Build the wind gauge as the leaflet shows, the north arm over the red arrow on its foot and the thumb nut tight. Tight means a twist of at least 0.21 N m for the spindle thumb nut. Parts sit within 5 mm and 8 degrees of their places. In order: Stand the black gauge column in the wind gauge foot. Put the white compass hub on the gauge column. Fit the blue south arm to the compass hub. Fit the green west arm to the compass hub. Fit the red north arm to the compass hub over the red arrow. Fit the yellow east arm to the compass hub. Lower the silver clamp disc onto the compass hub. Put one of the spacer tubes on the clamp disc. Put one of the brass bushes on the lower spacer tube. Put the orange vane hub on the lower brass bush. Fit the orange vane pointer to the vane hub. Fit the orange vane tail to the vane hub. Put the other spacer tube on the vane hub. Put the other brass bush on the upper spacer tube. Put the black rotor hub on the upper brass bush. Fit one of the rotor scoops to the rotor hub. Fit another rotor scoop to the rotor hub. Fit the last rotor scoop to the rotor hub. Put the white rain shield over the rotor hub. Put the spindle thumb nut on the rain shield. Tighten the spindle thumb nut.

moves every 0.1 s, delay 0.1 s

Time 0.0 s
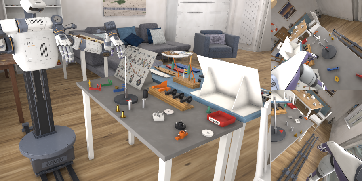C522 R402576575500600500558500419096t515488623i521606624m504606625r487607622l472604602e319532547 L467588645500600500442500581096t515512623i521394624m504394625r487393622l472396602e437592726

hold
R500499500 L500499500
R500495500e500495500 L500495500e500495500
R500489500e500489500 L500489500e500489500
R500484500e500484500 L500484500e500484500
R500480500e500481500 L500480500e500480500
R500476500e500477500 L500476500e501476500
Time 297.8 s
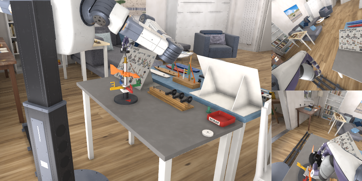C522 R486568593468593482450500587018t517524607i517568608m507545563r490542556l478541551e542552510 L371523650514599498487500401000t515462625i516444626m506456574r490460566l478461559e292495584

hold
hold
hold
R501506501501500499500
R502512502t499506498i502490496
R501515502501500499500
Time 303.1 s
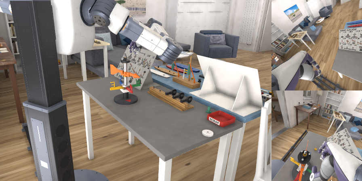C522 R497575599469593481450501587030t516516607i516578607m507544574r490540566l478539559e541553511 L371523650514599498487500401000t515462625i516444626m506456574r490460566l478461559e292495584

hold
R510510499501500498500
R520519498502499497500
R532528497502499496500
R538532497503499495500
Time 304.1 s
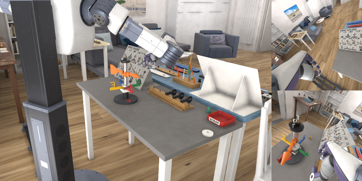C522 R524598597482598488448501586030t516516607i516578607m507544574r490540566l478539559e541554503 L371523650514599498487500401000t515462625i516444626m506456574r490460566l478461559e292495584

R542535496503499494500
R542536498504499493500
R541536499504499493500
R539534499504499494500
R535529499503499495500
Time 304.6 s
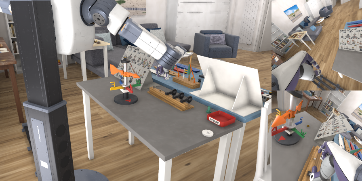C522 R546616596492600495447501585030t516516607i516578607m507544574r490540566l478539559e539557504 L371523650514599498487500401000t515462625i516444626m506456574r490460566l478461559e292495584

R527522499502499496500
R518515499502500497500
R510508499501500498500
hold
R500500500
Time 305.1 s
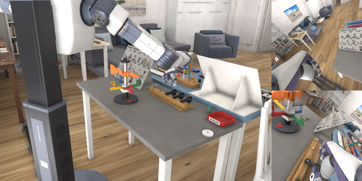C522 R557625596497600498446500584030t516516607i516578607m507544574r490540566l478539559e537559508 L371523650514599498487500401000t515462625i516444626m506456574r490460566l478461559e292495584

hold
hold
Rt500500501i500501502
Rt501496508i500506510m499500511
Rt503487515i502517517m498514535
Rt499478514i504523513m499537546
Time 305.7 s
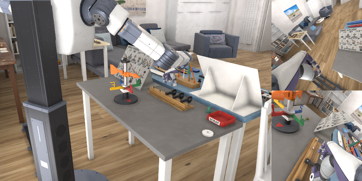C522 R557625596497600498446500584035t517513612i516583615m506543582r490540566l478539559e537559508 L371523650514599498487500401000t515462625i516444626m506456574r490460566l478461559e292495584

Rt498478507i507518505m501557536
Rt498487502m502548516
Ri504503500m501527502
Rt500498500m500510499
hold
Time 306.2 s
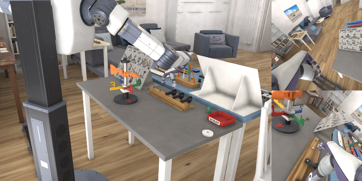C522 R557625596497600498446500584096t516489623i523606624m506604625r490540566l478539559e537559508 L371523650514599498487500401000t515462625i516444626m506456574r490460566l478461559e292495584

hold
R499509500t500511501i500488501m500488500
R498517499500501500500
R497523498t499513500i500487500m500488500
R498522499t499511500i500489500m500488500
R499518500t500512500i500488500m500488500
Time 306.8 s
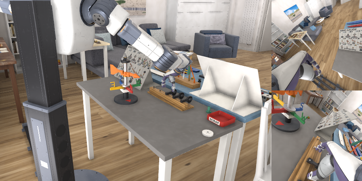C522 R556631595497600498447501585078t515500624i524593625m506594625r490540566l478539559e536561509 L371523650514599498487500401000t515462625i516444626m506456574r490460566l478461559e292495584

R500514500t500514500i500488500m500488500
R501508500t500512500i500488500m500488500
Rt500510500i500495500m500490500
Rt500502500i500495500m500495500
Rt500502500i500497500m500497500
